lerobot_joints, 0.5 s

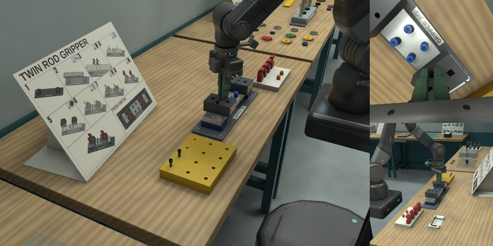R joints -42 33 102 0 45 166, 410 230 95, 0 0 -100, -82 57 0, 8. Torso joints 501. Base. Camera 53 1173 616, 39 -75 -53, -88 -47 1
{"j1.pos": -42.2, "j2.pos": 33.2, "j3.pos": 101.6, "j4.pos": 0.2, "j5.pos": 45.4, "j6.pos": 166.4, "grip.pos": 8, "t1.pos": 500.8, "forward.pos": 0.0, "left.pos": 0.0, "turn_left.pos": 0.0}

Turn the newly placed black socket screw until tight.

{"j1.pos": -42.2, "j2.pos": 33.1, "j3.pos": 101.8, "j4.pos": 0.2, "j5.pos": 45.0, "j6.pos": 164.6, "grip.pos": 21, "t1.pos": 500.7, "forward.pos": 0.1, "left.pos": -0.2, "turn_left.pos": 0.0}
